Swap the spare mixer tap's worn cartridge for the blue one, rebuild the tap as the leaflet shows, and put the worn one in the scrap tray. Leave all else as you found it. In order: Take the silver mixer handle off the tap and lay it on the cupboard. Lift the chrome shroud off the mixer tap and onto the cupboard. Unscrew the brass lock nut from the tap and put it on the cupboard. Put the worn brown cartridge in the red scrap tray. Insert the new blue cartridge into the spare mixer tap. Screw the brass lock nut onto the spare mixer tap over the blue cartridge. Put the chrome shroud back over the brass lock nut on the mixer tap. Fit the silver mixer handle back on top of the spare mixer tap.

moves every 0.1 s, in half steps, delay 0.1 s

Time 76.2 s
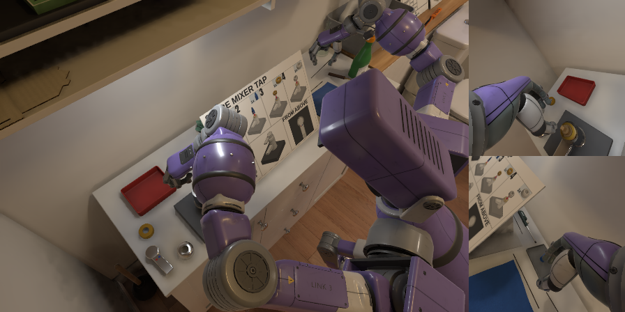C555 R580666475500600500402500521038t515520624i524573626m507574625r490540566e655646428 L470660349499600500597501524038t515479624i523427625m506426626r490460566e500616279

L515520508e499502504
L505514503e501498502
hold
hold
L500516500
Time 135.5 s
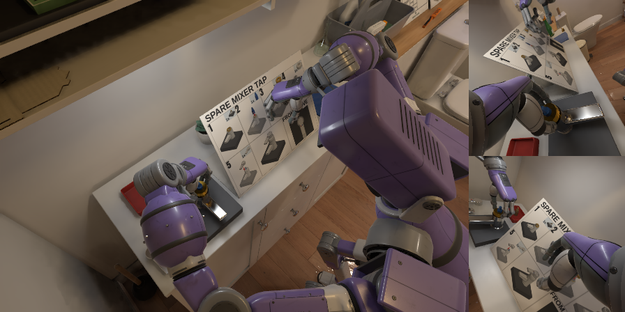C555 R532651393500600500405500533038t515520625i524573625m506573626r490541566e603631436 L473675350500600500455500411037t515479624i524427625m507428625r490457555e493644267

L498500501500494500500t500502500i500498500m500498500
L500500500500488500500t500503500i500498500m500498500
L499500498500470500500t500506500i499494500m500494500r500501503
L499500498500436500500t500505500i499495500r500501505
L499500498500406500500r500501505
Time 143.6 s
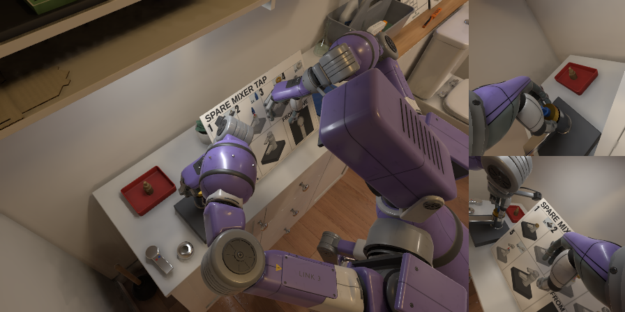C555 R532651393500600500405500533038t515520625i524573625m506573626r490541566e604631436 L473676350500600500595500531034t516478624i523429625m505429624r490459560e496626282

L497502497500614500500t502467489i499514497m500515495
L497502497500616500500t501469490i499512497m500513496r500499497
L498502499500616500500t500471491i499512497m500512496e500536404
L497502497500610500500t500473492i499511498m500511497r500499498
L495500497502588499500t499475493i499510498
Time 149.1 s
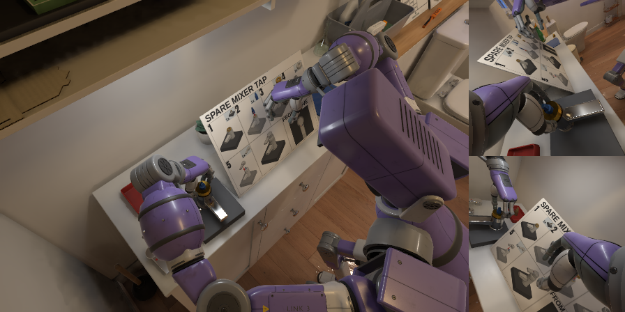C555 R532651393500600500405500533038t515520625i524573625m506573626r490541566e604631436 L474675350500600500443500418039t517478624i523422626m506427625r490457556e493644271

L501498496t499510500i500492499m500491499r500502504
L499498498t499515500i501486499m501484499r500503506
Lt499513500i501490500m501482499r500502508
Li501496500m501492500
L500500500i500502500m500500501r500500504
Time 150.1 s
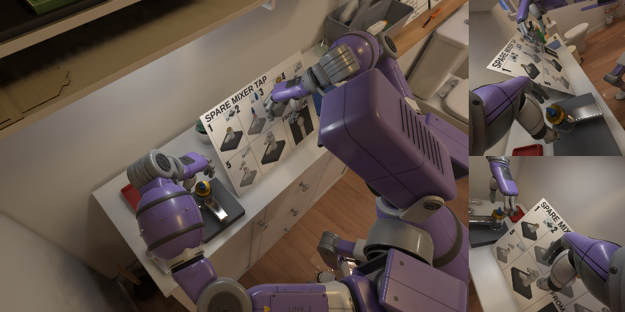C555 R532651393500600500405500533038t515520625i524573625m506573626r490541566e604631436 L473666350500600500446500416067t515494624i524412625m506412625r490460566e493640271

L487436462500476500500e506466463
L477462432498470501500e510480433
L471488411500464500500e514498409
L468510401500460500500e519510399
L469520403500460500500
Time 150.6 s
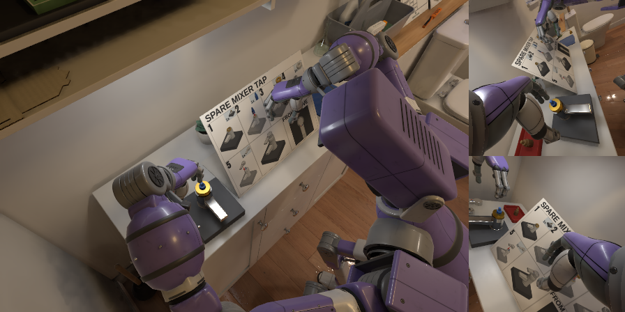C555 R532651393500600500405500532038t515520625i524573625m506573626r490541566e604631436 L468658332500600500472500404067t515494624i524412625m506412625r490460566e496637254

L472534414500462500500
L478550429500464500500
L482570445499468498500
L489582460500474500500
L494584479500482500500
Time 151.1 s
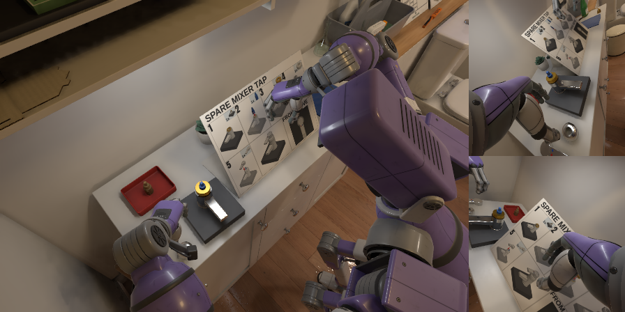C555 R532651393500600500405500533038t515520625i524573625m506573626r490541566e604631436 L463675315500600500503500400067t515494624i524412625m506412625r490460566e503644235

L500578492500486500500e514518475
L499570498500488500500
L498560499500490500500
L500548500500494500500
L500536500500494500500
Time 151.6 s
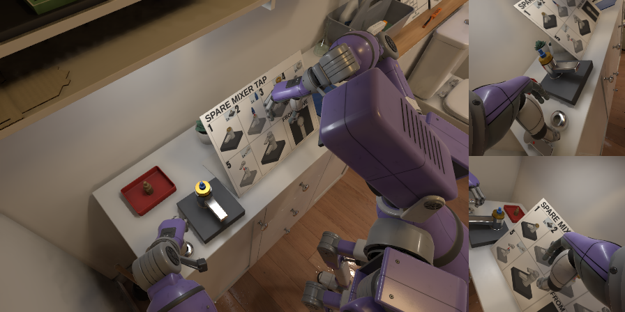C555 R532651393500600500405500533038t515520625i524573625m506573626r490541566e604631436 L463689314500600500511500401067t515494624i524412625m506412625r490460566e506649231

L500524500
L500510500
hold
hold
L500502500
L498512501
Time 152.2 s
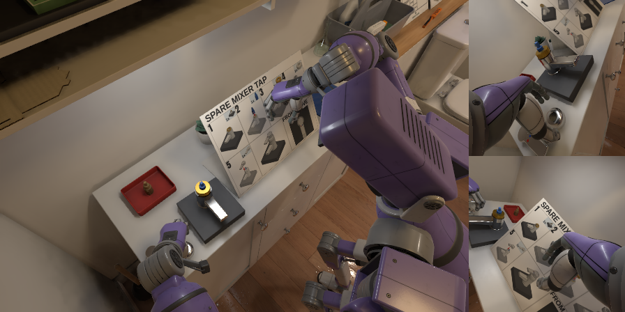C555 R532651393500600500405500533038t515520625i524573625m506573626r490541566e604631436 L463693314500600500513500401067t515494624i524412625m506412625r490460566e506650230

L499524502
L499530502
L500532500
L500528500
L500520500
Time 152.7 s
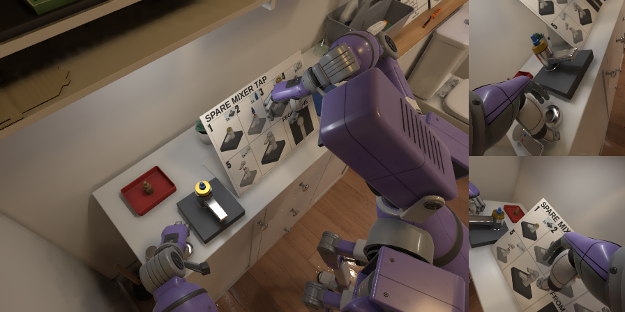C555 R532651393500600500405500533038t515520625i524573625m506573626r490541566e604631436 L462699314500600500513500401067t515494624i524412625m506412625r490460566e506652231

hold
hold
hold
Lt500496500i500503500m500503500
Lt500491500i500509500m500508500
Lt500487500i500513500m500512500
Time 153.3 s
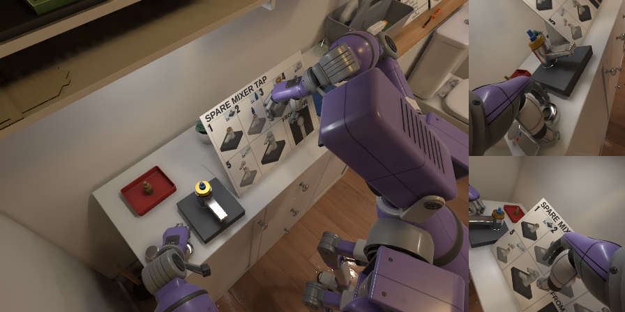C555 R532651393500600500405500533038t515520625i524573625m506573626r490541566e604631436 L462701314500600500513500401061t515491624i524416625m506415626r490460566e506653231

Lt500488500i500512500m500512500
Lt500497500i500502500m500502499
Lt501484497i499507499m500507498r500500498
Lt502469491i498514497m500514495r500500497
Lt503462487i498520495m499519494
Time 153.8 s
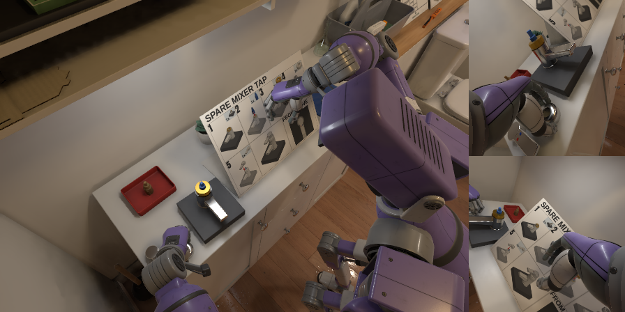C555 R532651393500600500405500533038t515520625i524573625m506573626r490541566e604631436 L462701314500600500513500401041t516480624i523425625m506424625r490460564e506652231

Lt503465488i498519495r500500497
Lt503466489i498520495m499520494r500500497
Lt503469490i499518496m500518495
Lt502472492i499516497m500516496r500499497
Lt501476494i499513498m501512497
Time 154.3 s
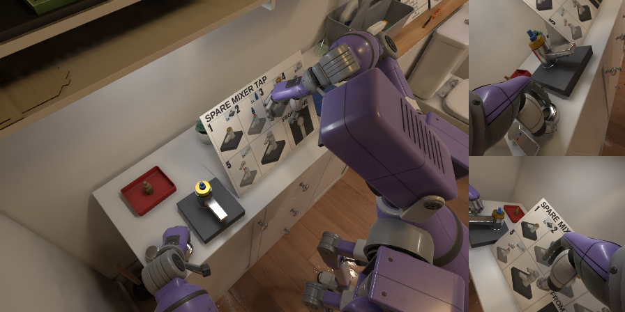C555 R532651393500600500405500533038t515520625i524573625m506573626r490541566e604631436 L462701314500600500513500401040t516480624i524426625m506425625r490460560e506652231

L500498500t501481496i499510499m500510498r500499497
L500486500t500484497i499508499m500509498r500499497
L500470500t500486497m500508498
L500452500500502500500t500487498i499507499m500507498r500499498
L500436500500504500500r500499499e495476505
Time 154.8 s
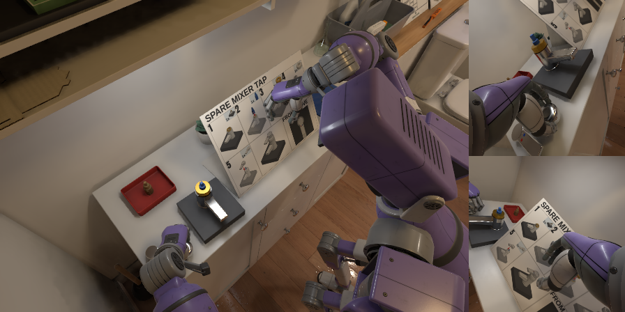C555 R532651393500600500405500533038t515520625i524573625m506573626r490541566e604631436 L462695314500600500512500401041t515481624i524426626m506424625r490458556e506651231

L500418500500506500500t501483497i499508498m500509498e497470505
L500406500t502481496i499509498e494468510
L501396502500504500500
L502394508498506501500
L510398526498510501500t502480495m500509497
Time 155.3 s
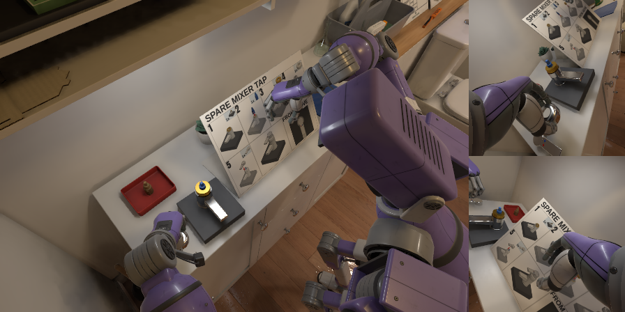C555 R532651393500600500405500533038t515520625i524573625m506573626r490541566e604631436 L463671315500600500508500400041t515481624i524426625m506425625r490457555e504643234

L518414549500512500500
L529438573500514500500t501480496e476466561
L533466586500518500500t501479495i499510498m499510497e477472565
L533488588500518500500t502478495i499511498m499511497e479482564
L532498584500516500500e480488564
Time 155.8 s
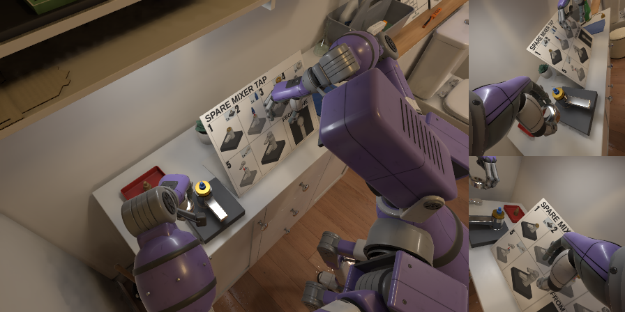C555 R532652393500600500405500533038t515520625i524573625m506573626r490541566e603631436 L469658333500600500494500400041t515481624i524426625m506425625r490457555e498636249

L527500575500514500500
L525506566500512500500
L519514553502508499500
L515520539502506499500
L511522526
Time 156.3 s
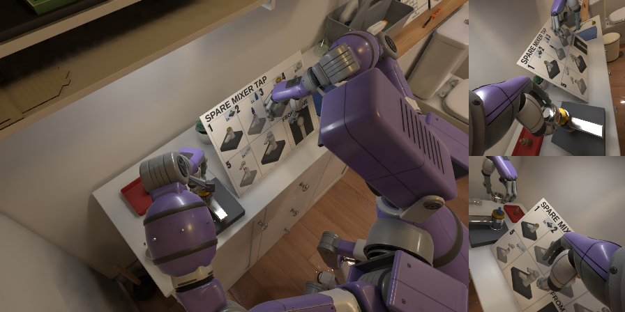C555 R532651393500600500405500533038t515520625i524573625m506573626r490541566e604631436 L475660348500600500485500401040t515481624i524426625m506425625r490457555e495636261

L506522513
L501516504
Lt501479495i499510498
L500500500
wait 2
L500502500
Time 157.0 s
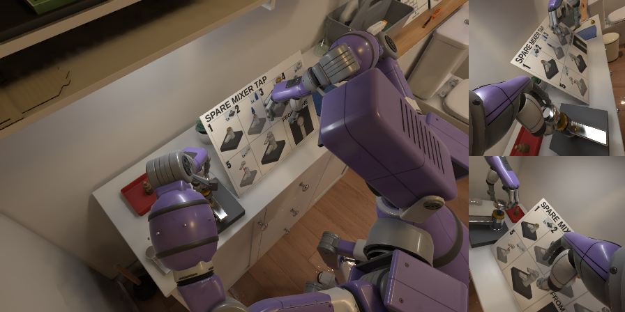C555 R532651393500600500405500533038t515520625i524573625m506573626r490541566e604631436 L475663350500600500485500401041t515481624i524426625m506425625r490457555e494637262

L501504502
L501508502498500501500
L501512502496502501500
L501514502496502501500
L501512502496500501500
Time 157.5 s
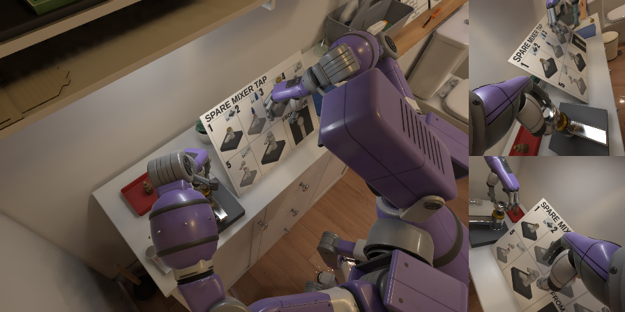C555 R532651393500600500405500533038t515520625i524573625m506573626r490541566e604631436 L475665350500600498484498401041t515481624i524426625m506425625r490457555e494638263

L501512502496498501500
L501512502496500501500
L501512502496500501500
L501512502496500501500
L501512502496500501500
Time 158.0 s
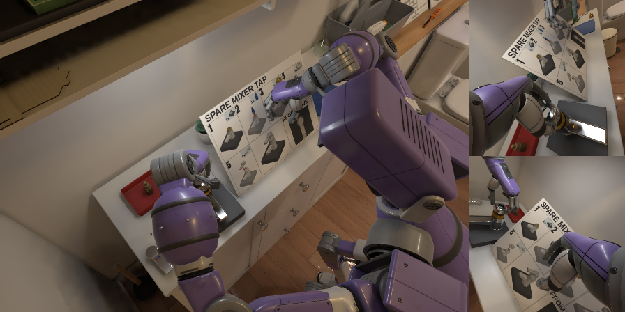C555 R532651393500600500405500533038t515520625i524573625m506573626r490541566e604631436 L476668351499600495484495401041t515481624i524426625m506425625r490457555e494638264

L501512502496500501500
L501512502496500499500e500494506
L501510502
L500508500
L501506498
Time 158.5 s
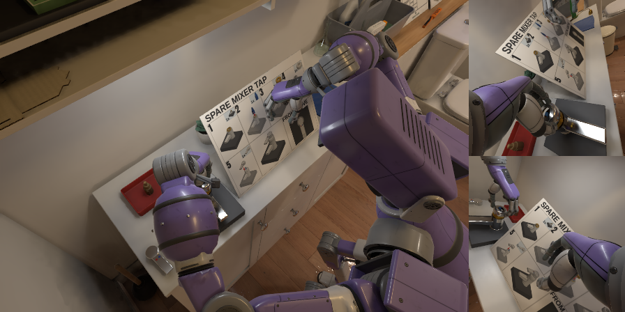C555 R532651393500600500405500533038t515520625i524573625m506573626r490541566e604631436 L476671351499600492484492402041t515481624i524426625m506425625r490457555e494638265

L499504496
L498502494504500501500
L498504494506500500500
L499506496508500498500
L500508500508500498500
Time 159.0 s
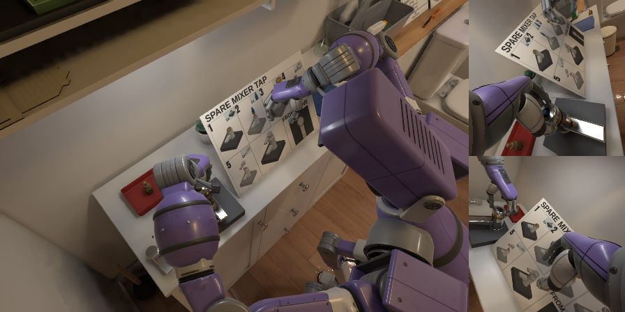C555 R532651393500600500405500533038t515520625i524573625m506573626r490541566e604631436 L476672350499600496484495401041t515481624i524426625m506425625r490457555e494640262

L500508500508500498500
L500510500506500498500
L500512500m500510498
L500512500
L500512500
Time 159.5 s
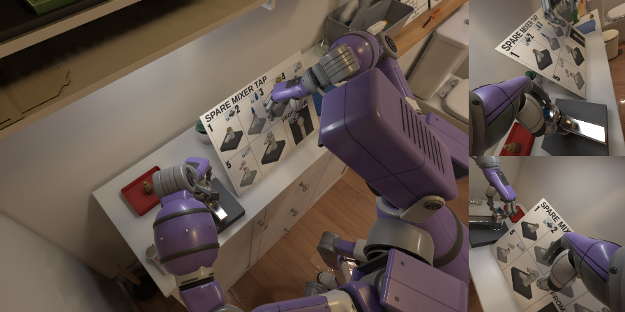C555 R532651393500600500405500533038t515520625i524573625m506573626r490541566e604631436 L476675350500600500484500401041t515481624i524426625m506425625r490457555e494642260

L500512500
hold
L500508500
hold
L500500500500500500500
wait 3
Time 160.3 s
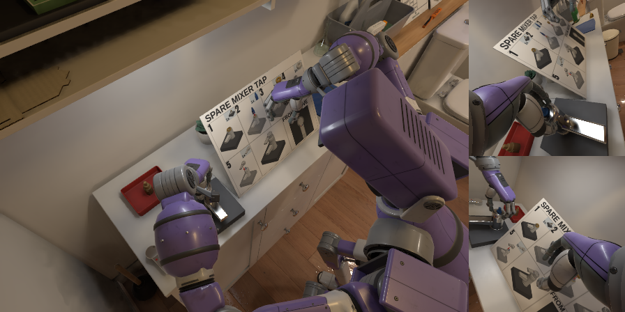C555 R532651393500600500405500533038t515520625i524573625m506573626r490541566e604631436 L476675350500600500484500401041t515481624i524426625m506425625r490457555e494643259

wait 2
Lt501483497i499508499m500507498
L501502502500502500500t500494499i499503499m500503499
Lt500501500i500499500m500499500
L501500502500502500500t500501500i500499500
L500498500500502500500t500501500i500498500m500498500
Lt500501500i500497500m500497500
L500498500500502500500t500504500i500495500m500495500r500500501
